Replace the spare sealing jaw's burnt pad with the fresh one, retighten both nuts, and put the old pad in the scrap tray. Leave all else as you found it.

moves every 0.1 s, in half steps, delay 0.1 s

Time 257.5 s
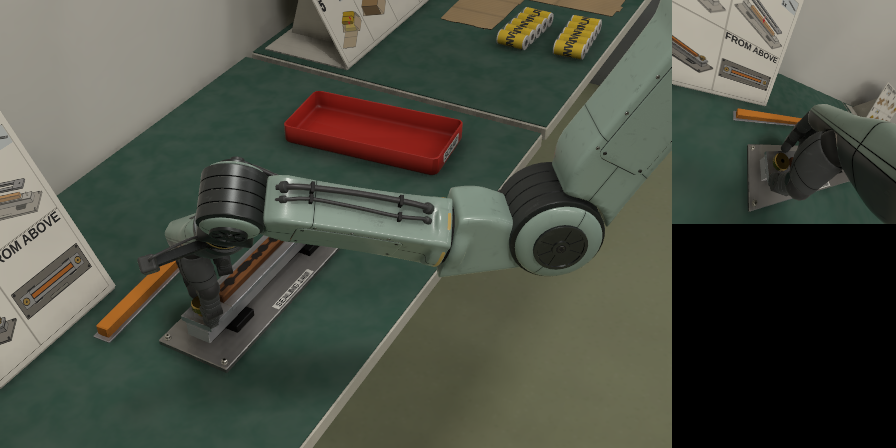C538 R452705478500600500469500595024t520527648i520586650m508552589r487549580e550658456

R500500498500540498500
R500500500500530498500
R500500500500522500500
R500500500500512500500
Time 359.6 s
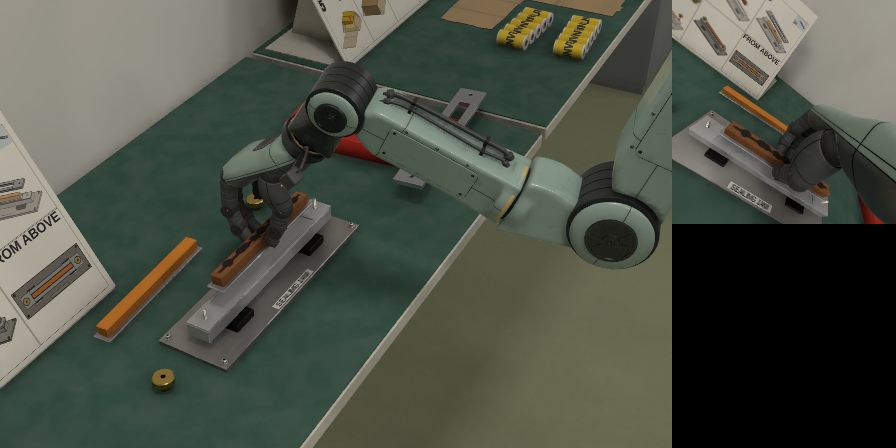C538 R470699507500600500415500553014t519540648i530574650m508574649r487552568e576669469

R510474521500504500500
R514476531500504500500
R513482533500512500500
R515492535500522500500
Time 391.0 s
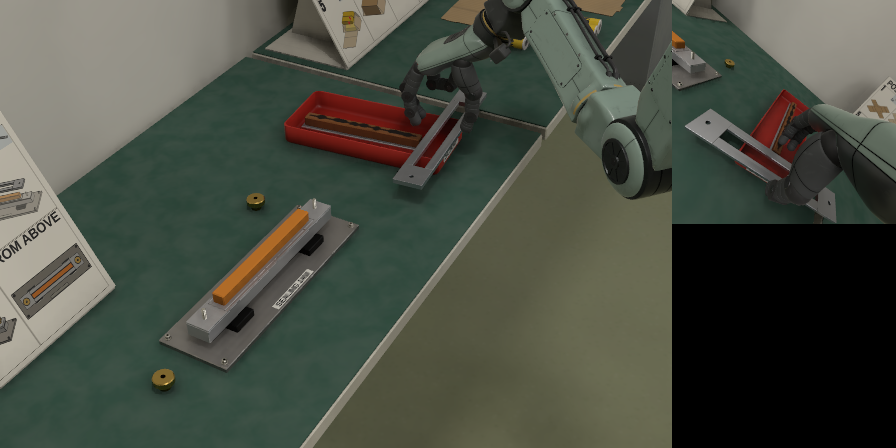C538 R538706584500600500411500545063t519515649i531597650m508597650r487549580e593667495

R500504500
hold
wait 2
R500502500
R500508500t500501500m500499500
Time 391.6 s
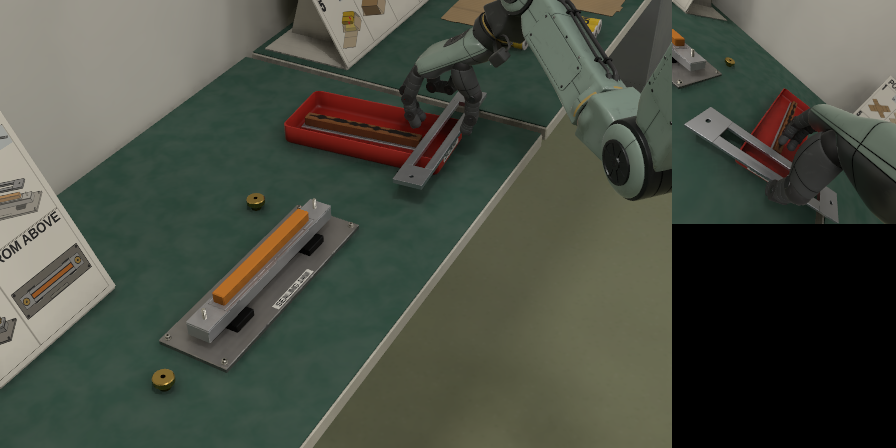C538 R538706584500600500411500545063t519515649i531597650m508597650r487549580e593667495

R500514498
R500516498
R500516500i500499500
R502514500502500500500t500501500m500499500
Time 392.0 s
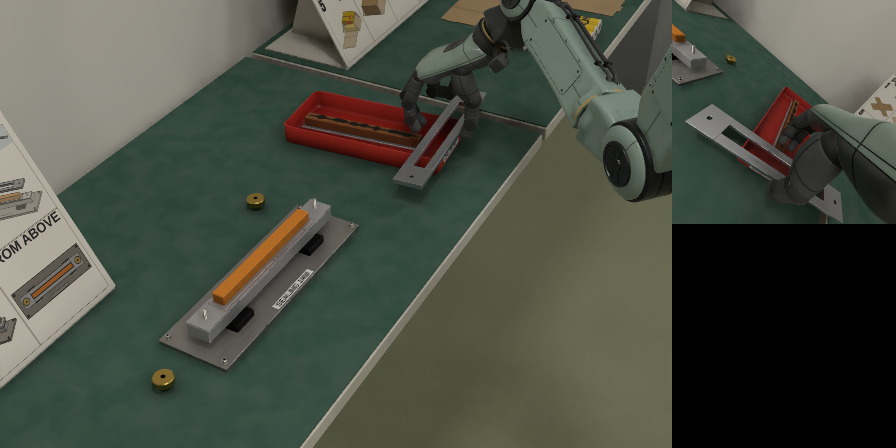C538 R538709584500600500411500545062t519516649i531597650m508597650r487549580e593667494

R502512500
R500508500i500499500
R500504500
hold
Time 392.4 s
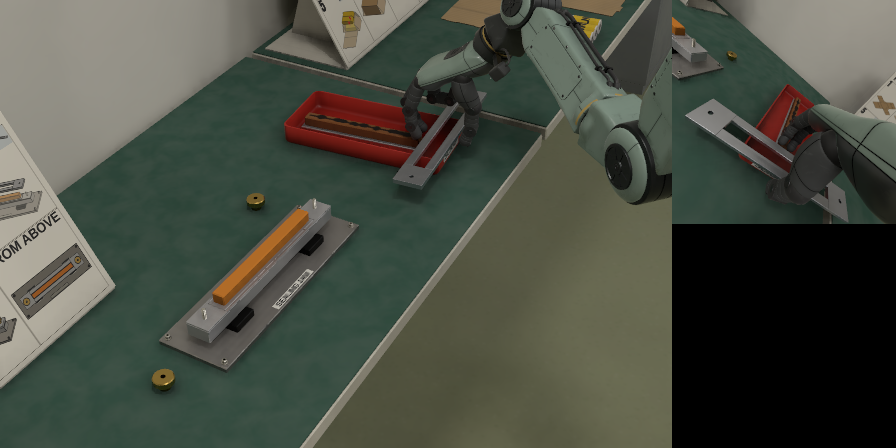C538 R539712584500600501411500545061t519516649i531596650m508596650r487549580e593667494

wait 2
R500500500
R500502502t500505500i500498500m500497499r500500499
Rt500501500m500498500r500499500
Rt500504500i500495500m500495500r500499500
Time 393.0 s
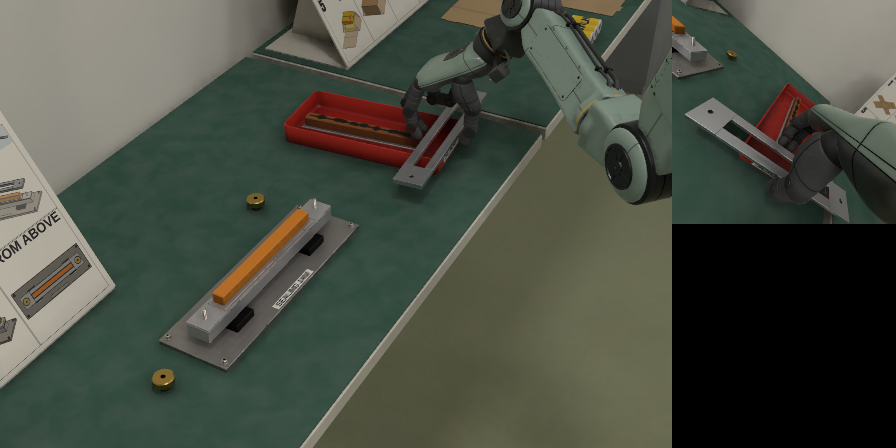C538 R539712584500600501411500545056t519519649i531594650m508594650r487548579e593667494

Rt500506500i500493500m500493500r500500501
Rt500509500i500490500m500490500r500501500
Rt500511500i500490500m500494500
Rt500499500i500499500m500499500
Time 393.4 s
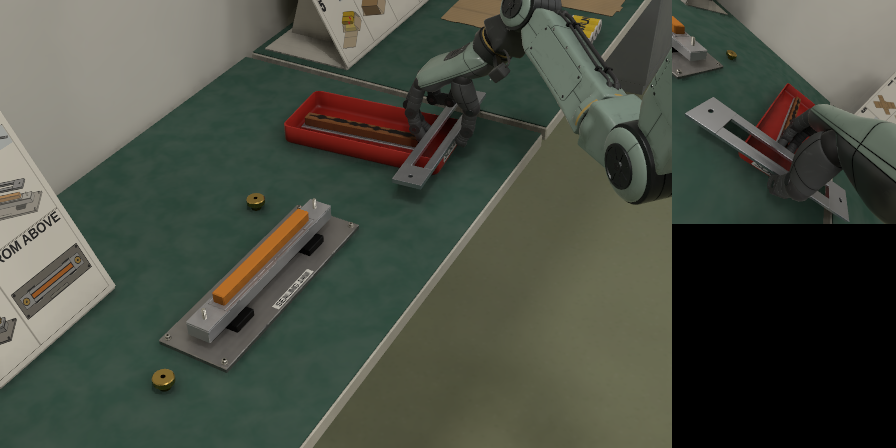C538 R539712584500600501411500545044t519523649i531586650m508587650r487549580e593667494

Rt501507498i499497499m500497498r500500498
Rt501515496i499494498m500493497r500500496
Rt502521496i499491498m499490497
Rr500500496
Rt501520496i499490498m499490497r500500497
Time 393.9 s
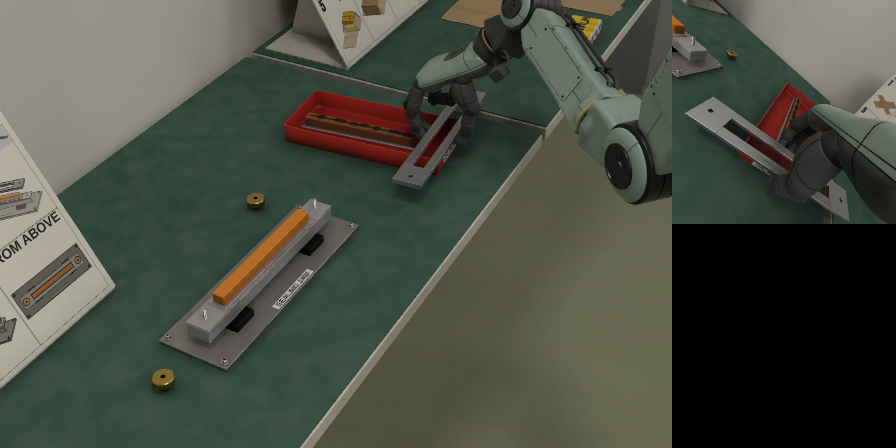C538 R539712584500600501411500545043t520525648i531586650m508586649r487549576e593667494

Rr500500497
Rr500501497
hold
Rr500501497
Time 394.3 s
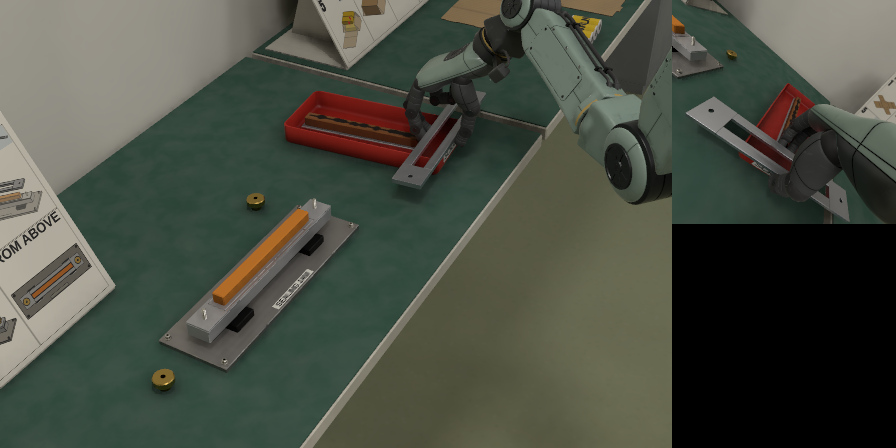C538 R539712584500600501411500545043t519525648i531586650m508586649r487550572e593667494

hold
Rr500501497
R498494500
R498490500
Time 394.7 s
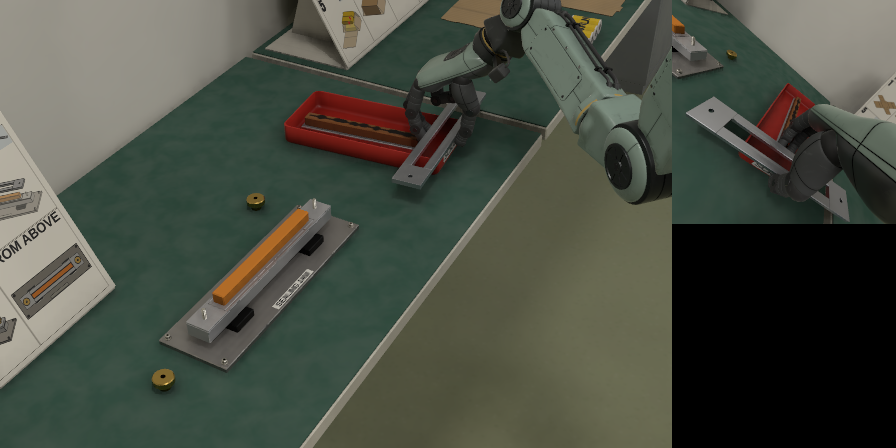C538 R539712584500600501411500545043t519525648i531586650m508586649r487551569e593667494

R500482500r500501499
R502476500
R500466500
R498462500
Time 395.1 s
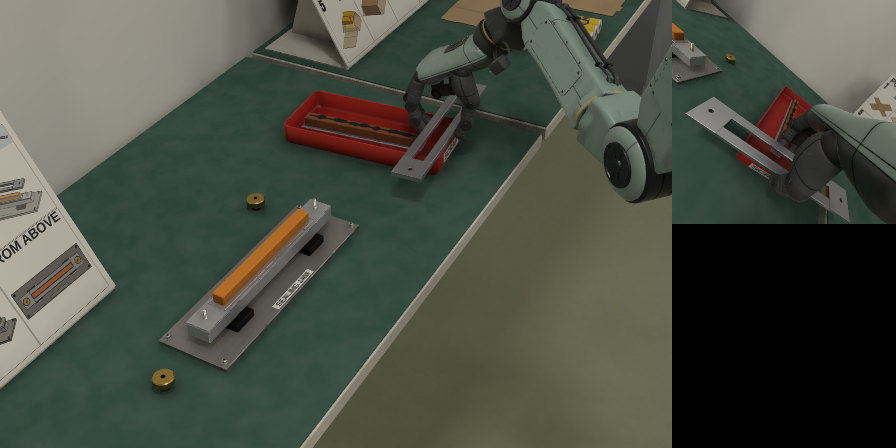C538 R539707584500600501411500545043t519525648i531586650m508586649r487552568e593667495

R496458496
R493458489498500500500
R480464476
R469474465
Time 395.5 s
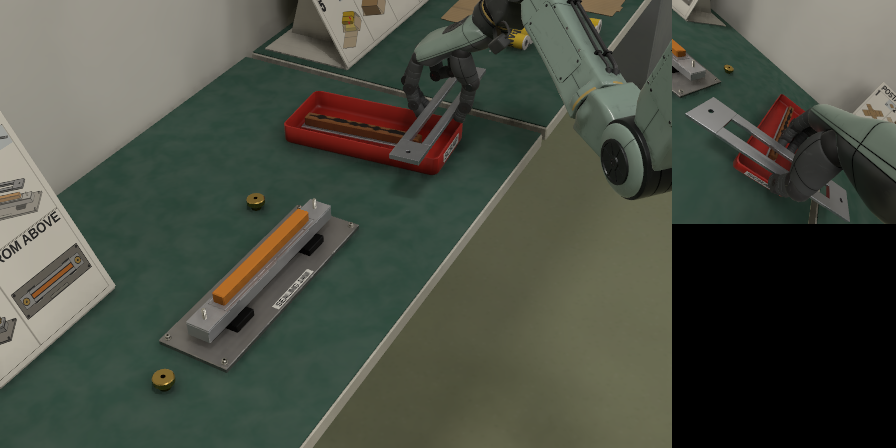C538 R536698582500600500411500545043t519525648i531586650m508586649r487552568e592667495

R461486455
R460492453500502500500
R460496453
R462498453
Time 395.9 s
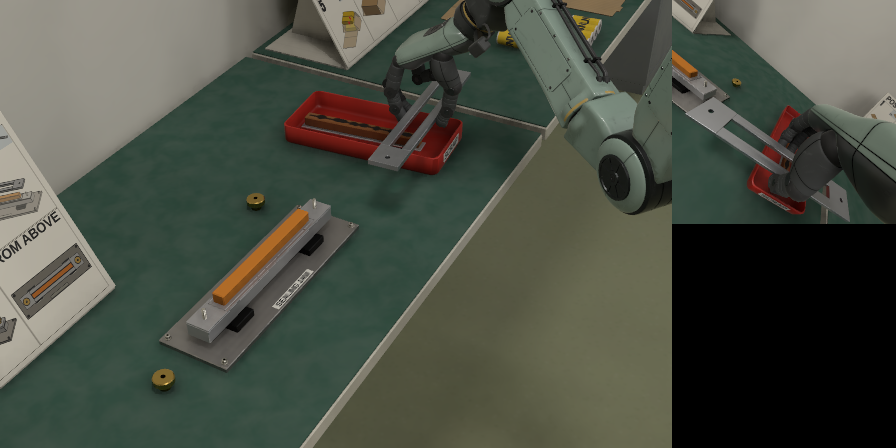C538 R528696571500600500411500546043t519525648i531586650m508586649r487552568e590668489

R460498453
R459500455498502500500
R459498455
R459498455500502502500
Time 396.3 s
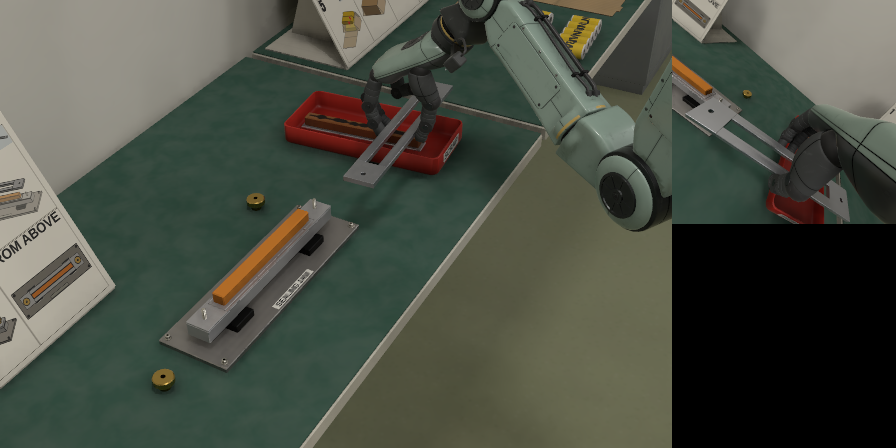C538 R519696561501600500412501547043t519525648i531586650m508586649r487552568e589670484

R459500455
R461500455
R459498455
R459498455500502500500
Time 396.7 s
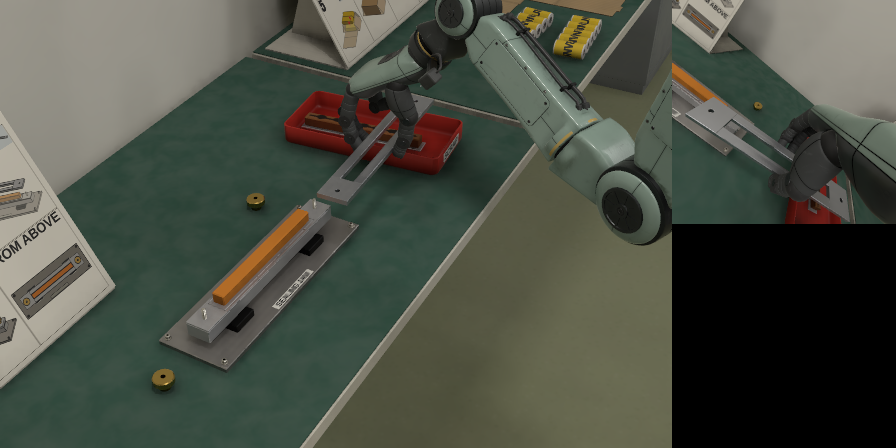C538 R510696551500600500412500548043t519525648i531586650m508586649r487552568e588671479

R460498453
R460498451
R462496453
R461496455500502502500
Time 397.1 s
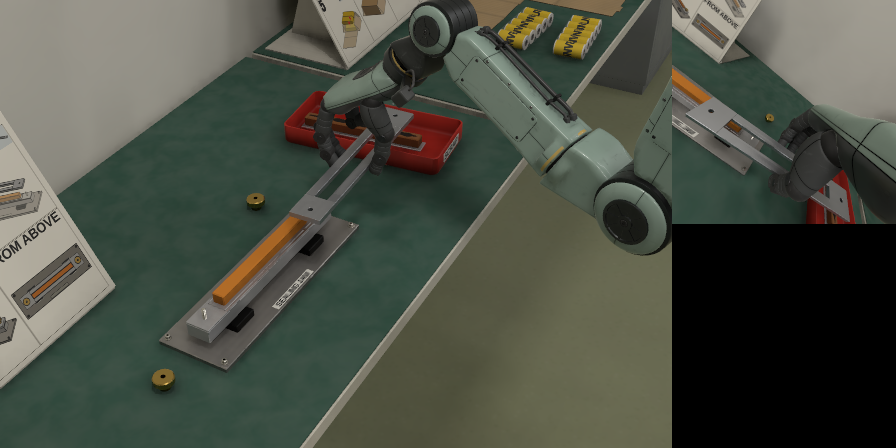C538 R501696541500600501413500549043t519525648i531586650m508586649r487552568e587671476

R460498453
R458500450
R458500450498502500500
R460500453
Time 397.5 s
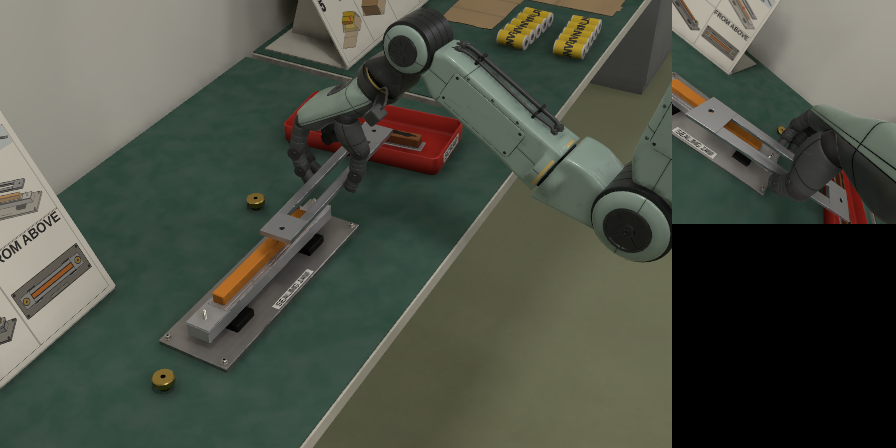C538 R491696530500600500413500550043t519525648i531586650m508586649r487552568e585671473

R461498455
R461496455
R459498455500502502500
R459500457
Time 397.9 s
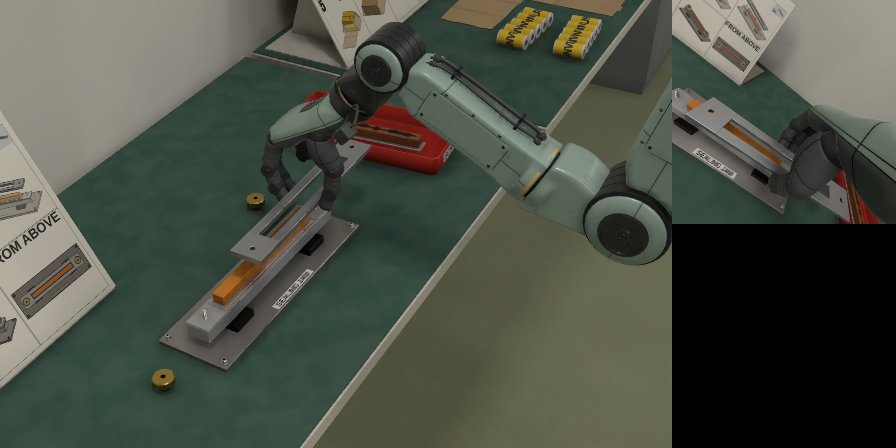C538 R482696520500600500414500551043t519525648i531586650m508586649r487552568e582670471

R459500457
R459498457500500500500
R463502459500502500500
R469506461
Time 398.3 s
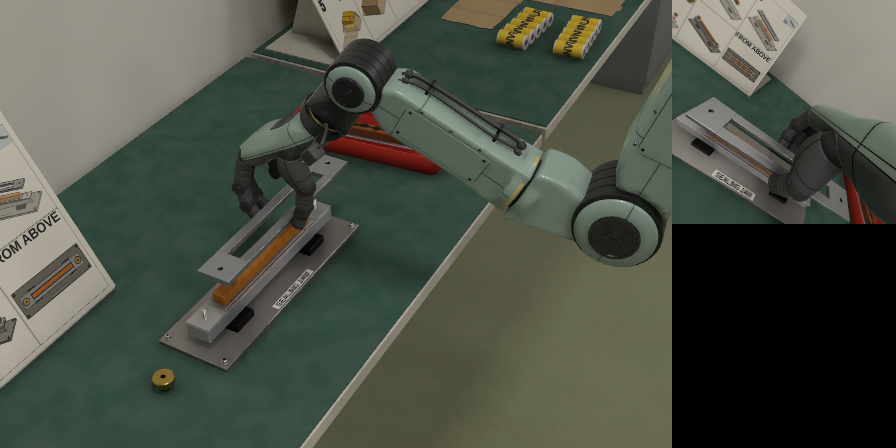C538 R473697511500600500414500552043t519525648i531586650m508586649r487552568e577669470

R478514472
R485518483
R491520491
R498520498
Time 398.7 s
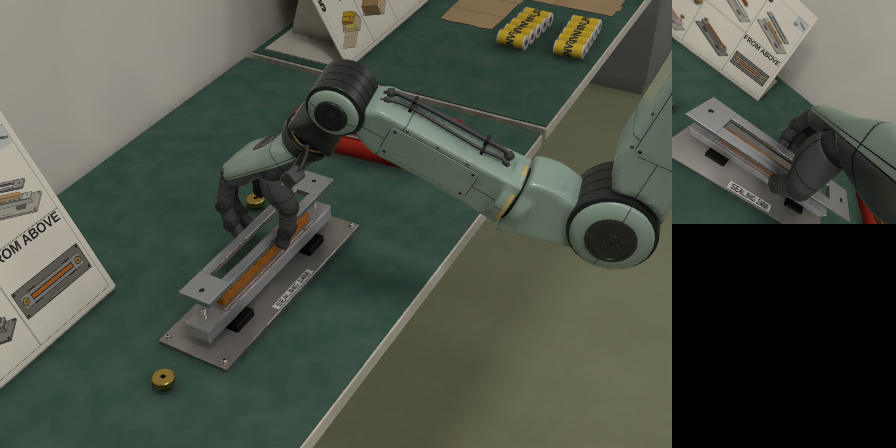C538 R470701506500600500415500552043t519525648i531586650m508586649r487552568e576669469

R500514500
R500508500
R500504500
hold
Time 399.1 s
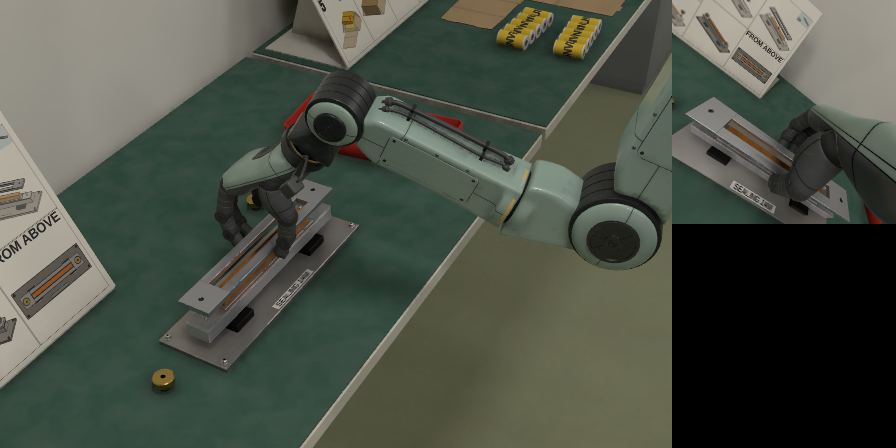C538 R469704506500600500415500552043t519525648i531586650m508586649r487552568e576669469

hold
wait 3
R500500502
R500504502
R502506502500502498500
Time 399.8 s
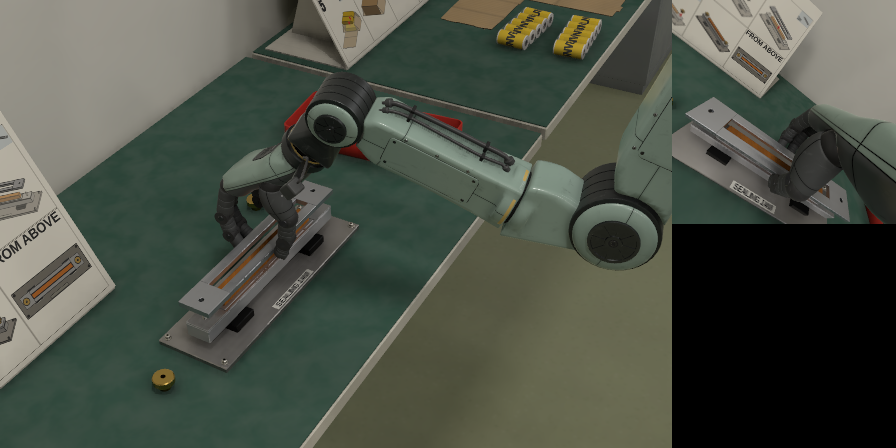C538 R469704506500600500415500552043t519525648i531586650m508586649r487552568e577669469

R502506502
R502506500
R502504500
R502504500
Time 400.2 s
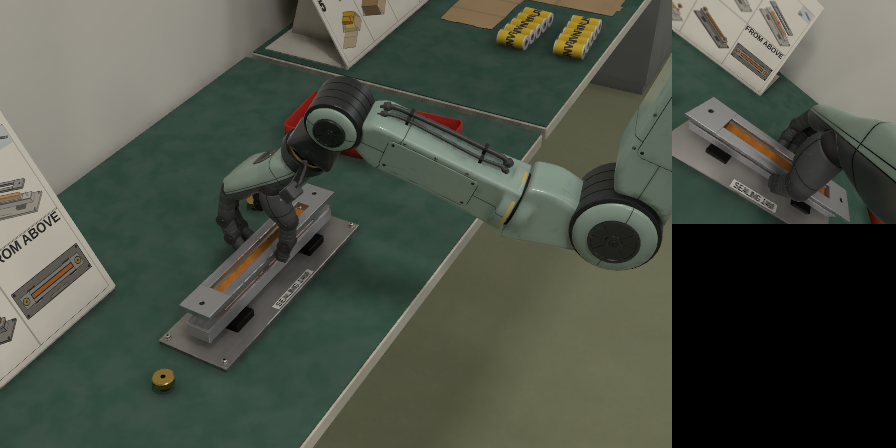C538 R470706506501600500415501553043t519525648i531586650m508586649r487552568e577670469

hold
hold
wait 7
R500500500
hold
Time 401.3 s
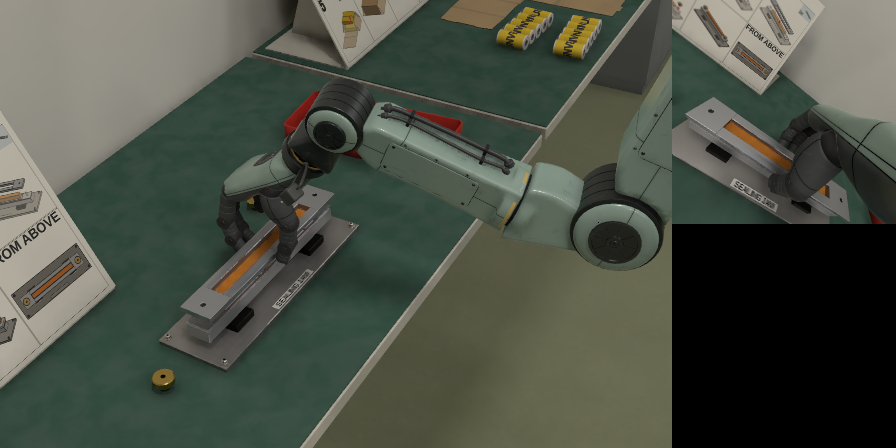C538 R470706507501600500415501553043t519525648i531586650m508586649r487552568e577670469

R500500500
R500500500
R500502500
hold
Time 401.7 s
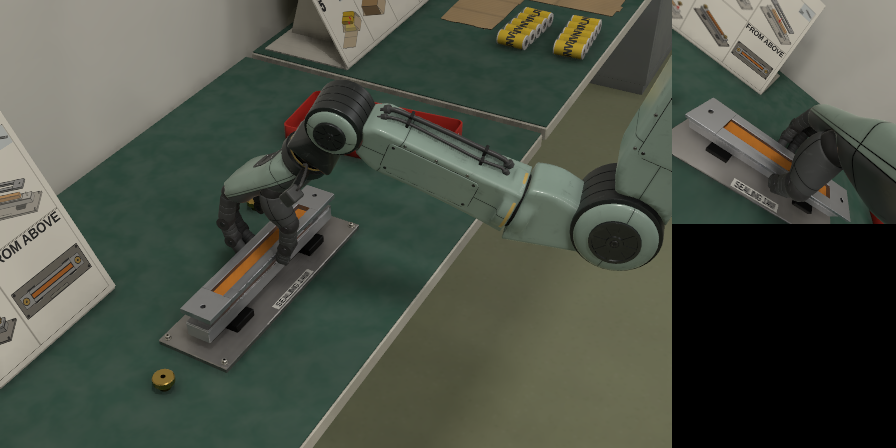C538 R470707507501600500415501553043t519525648i531586650m508586649r487552568e577670469

R502500500
R502500500
R500500500
R500502500
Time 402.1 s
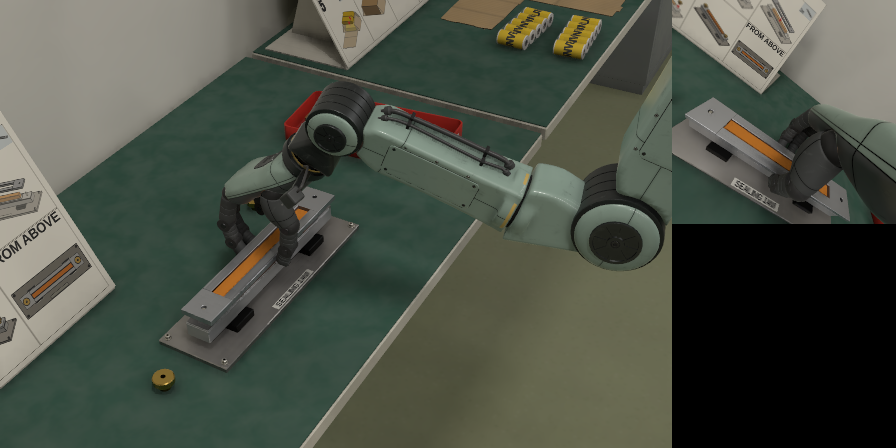C538 R470707507501600500415501553043t519525648i531586650m508586649r487552568e577670468

R500502500
R500502498
R500502498
R500502500
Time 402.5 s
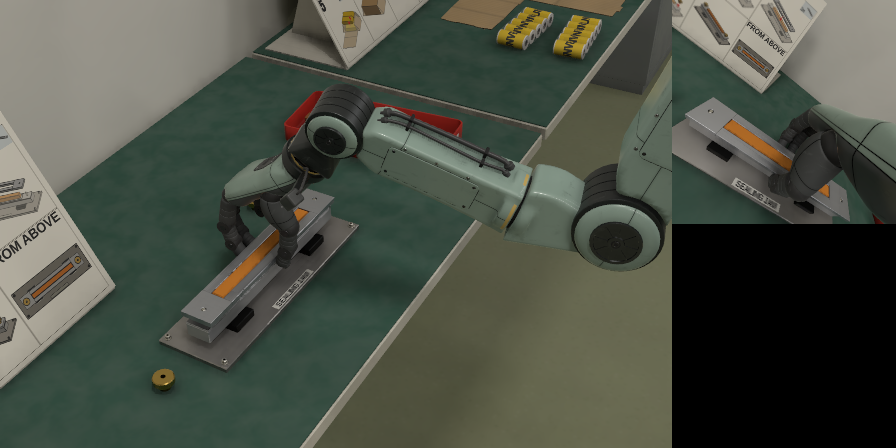C538 R470708506501600500415501553043t519525648i531586650m508586649r487552568e577670468

R500502500
R500502500
R502502500
R502502500
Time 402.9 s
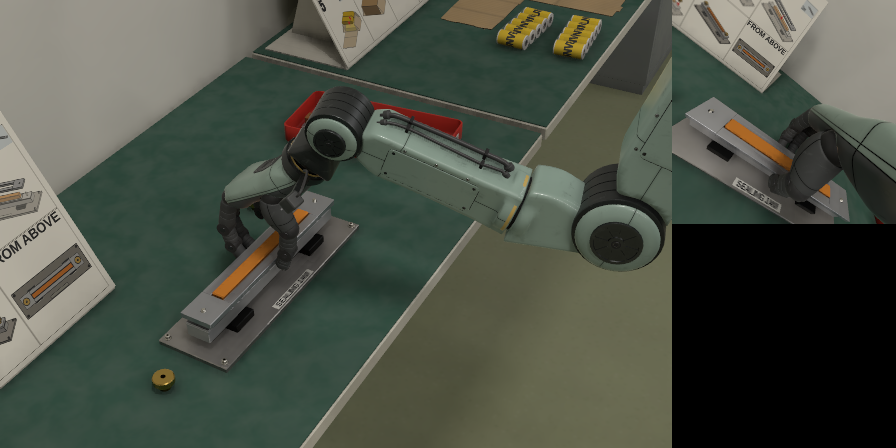C538 R470709506501600500415501553043t519525648i531586650m508586649r487552568e577670468

R500502500
hold
R500500500
R500500500
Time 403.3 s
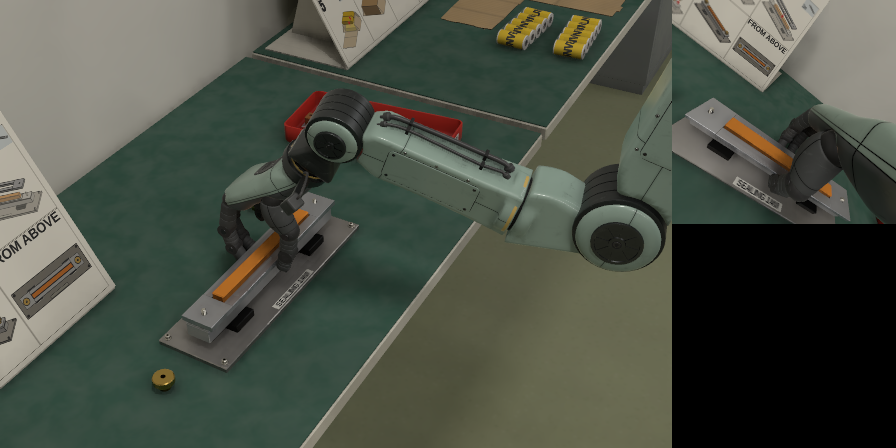C538 R470710506501600500415501553043t519525648i531586650m508586649r487552568e577670468

hold
R500500500t500520496i499489498m500490498
hold
R500500500
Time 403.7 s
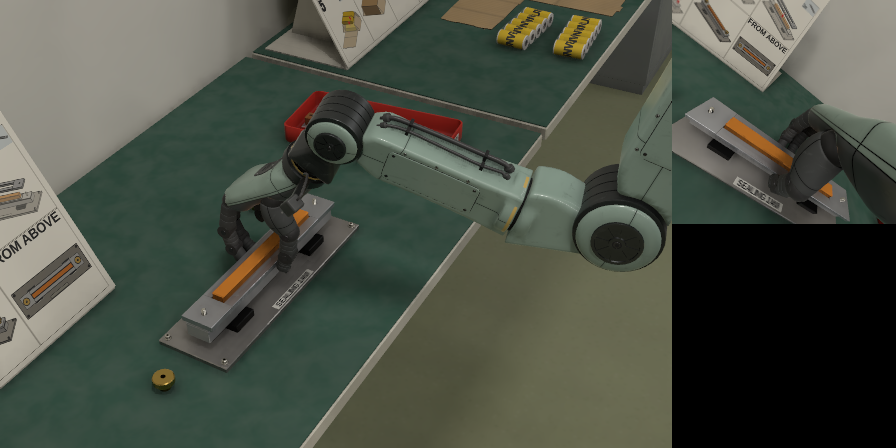C538 R470710506501600500415501553042t519525648i531586650m508586650r487552568e577670468

hold
R500500500
R500502500
hold
R500504500
hold
R500498500
hold
R500500500
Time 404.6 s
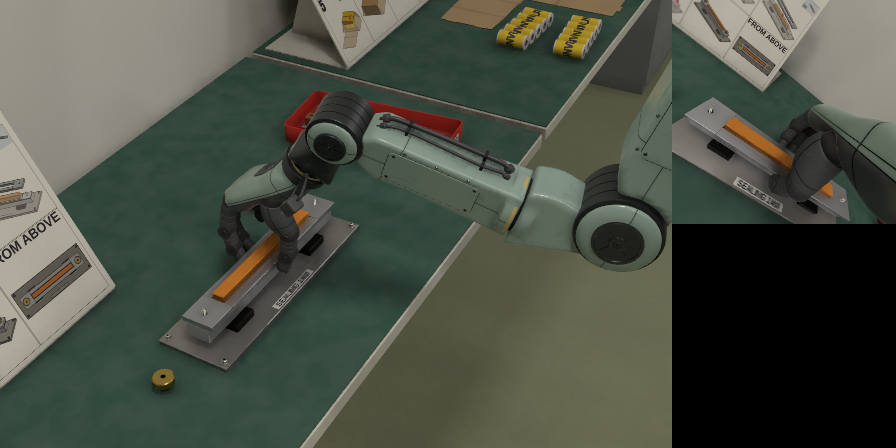C538 R470710506501600500415501553042t519524648i531586650m508586650r487552568e577670468

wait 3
Rt502520496
R500502500t501515497i499493498m500493498
Rt500505499i500497499m500498499
Rt500499500i500501500m500501500
hold
Rt500499500i500501500m500501500
Ri500501500m500501500
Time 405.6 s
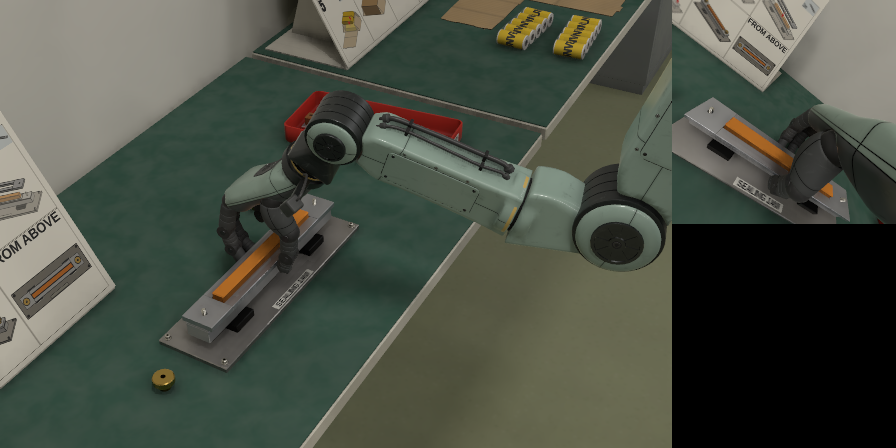C538 R469710506501600500415501553047t519522648i531588650m508588650r487552568e577670468

Rt500498500i500503500m500503500
Rt500497500i500503500m500503500
hold
Rt500499500i500502500m500502500r500498505
Rt501500500i500502500m500502500r500499506
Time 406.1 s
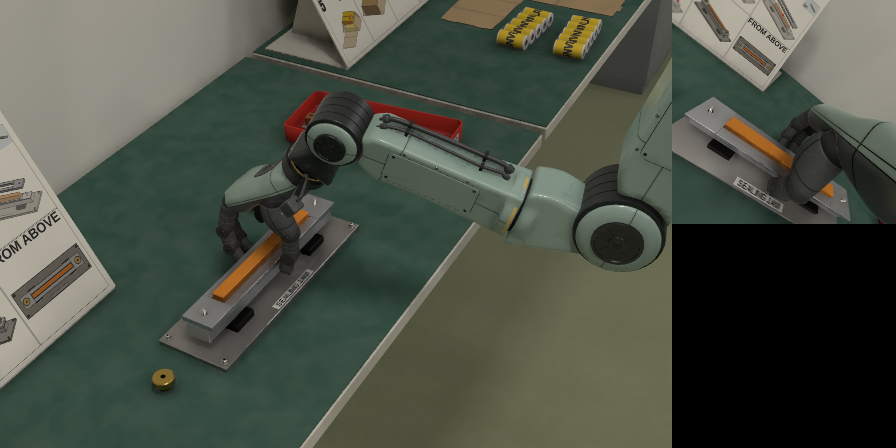C538 R469710506501600500415501553052t518519648i531591650m508591650r487551569e577670468

Rt501496500i500505500m500505500r500499506
Ri500505500m500505500r500499506
Rr500499505
Rr500499505
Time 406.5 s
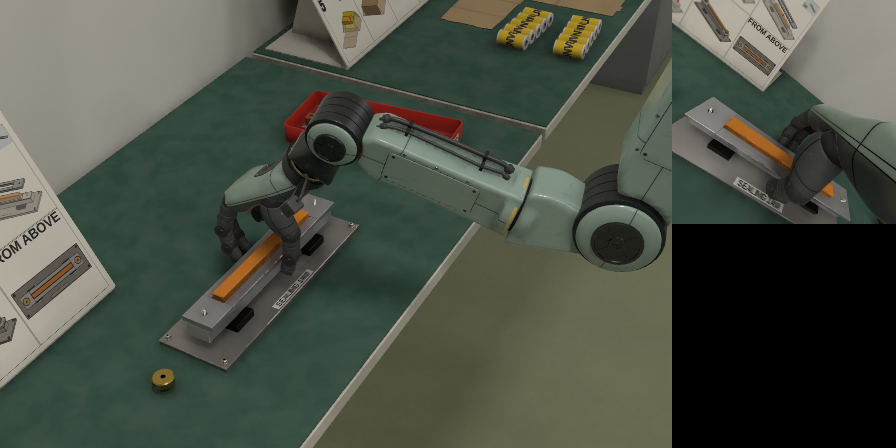C538 R469710506501600500415501553061t519516648i531596650m508596650r487549577e577670468

hold
hold
hold
R500494500
R502488500
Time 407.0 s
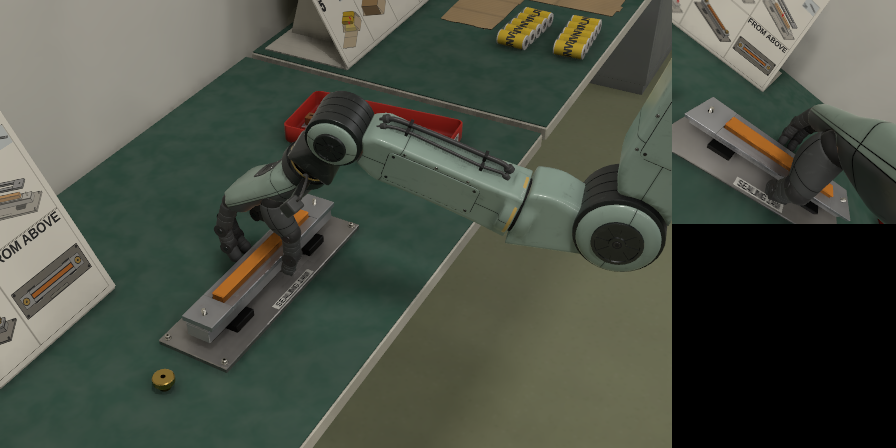C538 R470710506501600500415501553062t519516648i531596650m508597650r487549580e577670468

R500478500
R500470500
R498462498
R496456494500498500500
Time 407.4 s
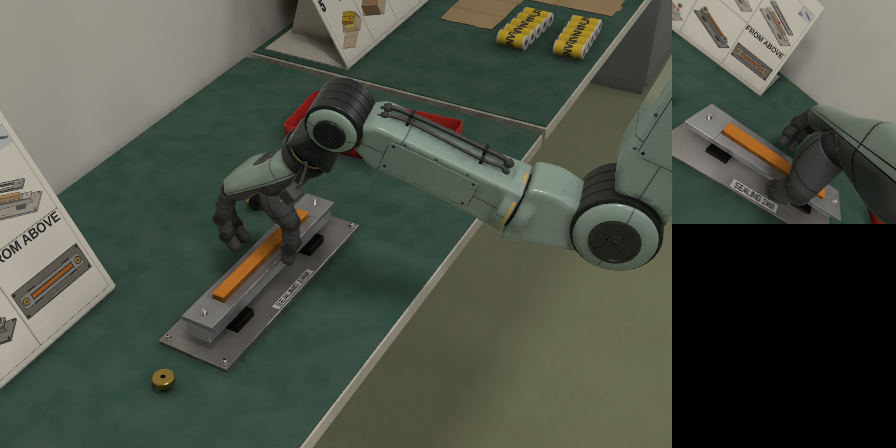C538 R469704506501600500415500553062t519516648i531596650m508597650r487549580e576669469

R489460483500492500500
R482470470500486500500t500501500m500499500
R475484460500478500500
R472494454500472500500t500502500i500498500m500498500
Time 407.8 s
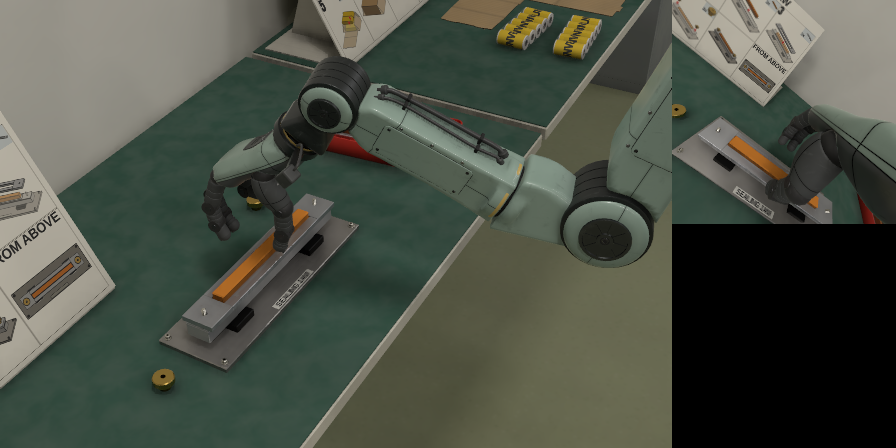C538 R466697500500600501410500543061t519516648i531596650m508596650r487549580e573668469

R470498451500470500500t500504500
R468500447500470500500t500508500i499496500m500496499r500500497
R468502447498472500500t500502500i500498500m500497500r500499500
R468500447498472500500t500504500i500497500m500497500r500499500
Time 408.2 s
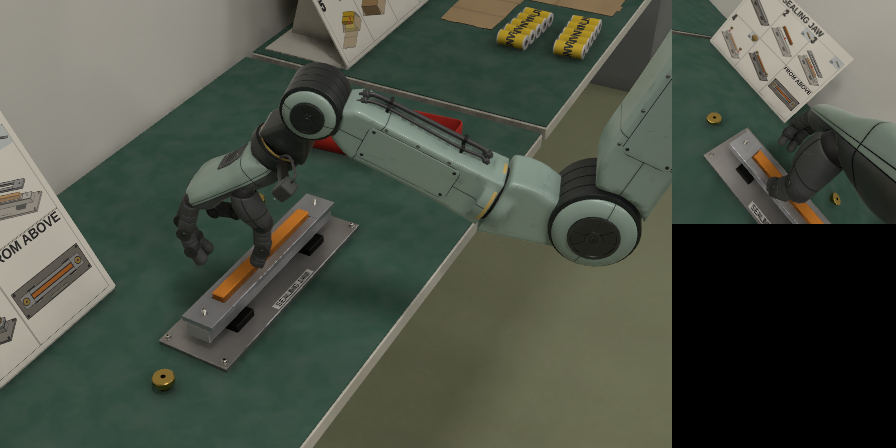C538 R459697489501600501402500522052t520522648i530593650m508593649r487549578e568667468

R468500447498472500500t500499500i500499500m500499500r500500502
R468502445498472500500t500501500m500499500
R468498445500472502500t500508499i500496500m500496499r500501498
R470496445500472502500t500502500i500497500m500497500r500499500
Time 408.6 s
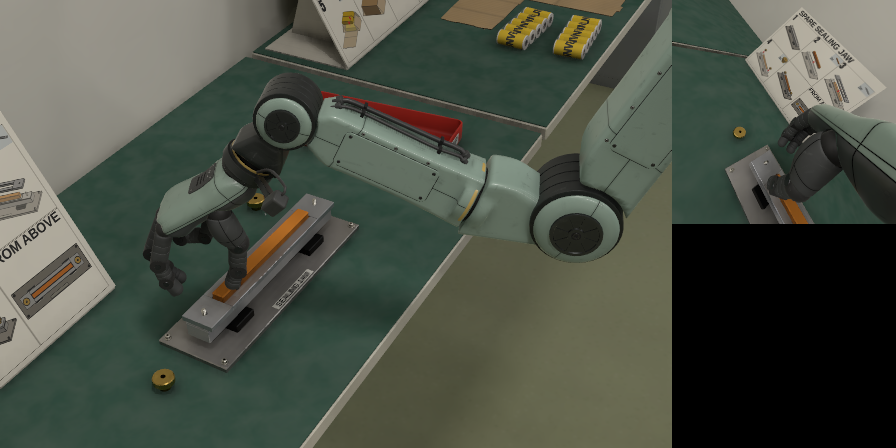C538 R452697477501600501400501500049t520523648i531591650m508591650r487549579e562665467

R468496445498472500500i500499500m500499500r500499500
R466498445498472500500t500504500i500497500m500497500r500500499
R468500449498472502500t500500501m500498500r500501500
R474504454500472502500t500505500m500498500
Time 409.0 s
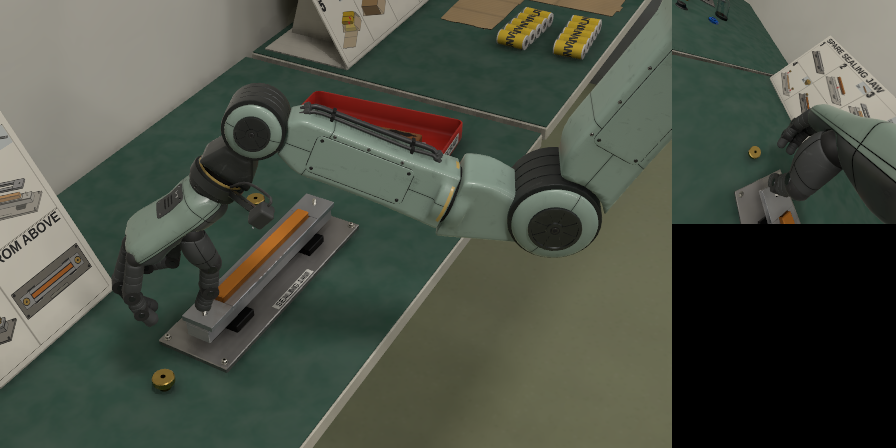C538 R445697465501600501402501478041t520527648i531587650m508587649r487548578e555661466

R477516462500476500500t500498500
R480530468498480500500
R489542481498486502500
R496546494500492502500
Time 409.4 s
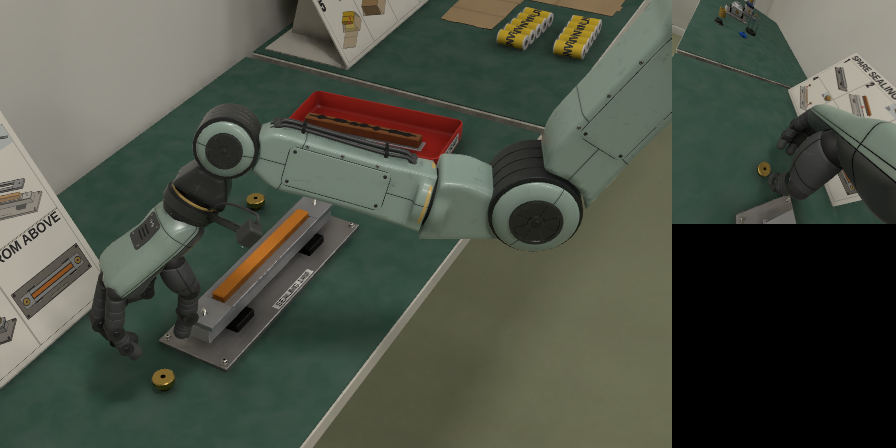C538 R440703458501600501407501463042t519526648i531586650m508587649r487549579e551658465

R502542500500496500500
R502532502500496500500
R502522502
R502514500498498502500
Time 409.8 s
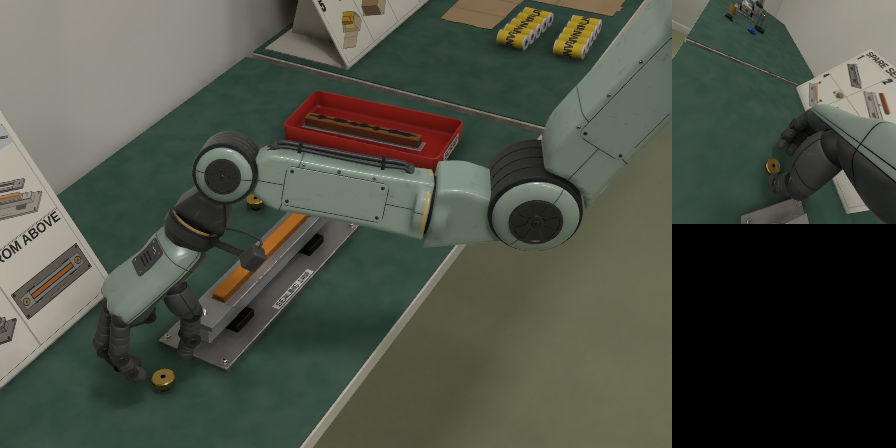C538 R441710458501600501408501460042t519526648i531586650m508587649r487549579e551659465

R500508500
R500502500500500500500
hold
hold
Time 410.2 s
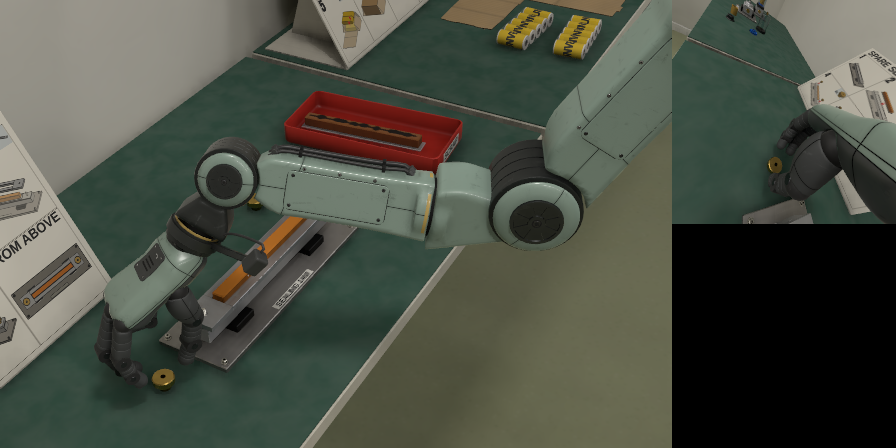C538 R441711458500600500409501460042t519526648i531586650m508587649r487549579e551659465

hold
R500504500t500501500
R502508500t500506500i500498500m500498500r500500499
R502510500t500501500i500501500m500501500r500500501
R500512500t500505499i500497500m500497500r500500499
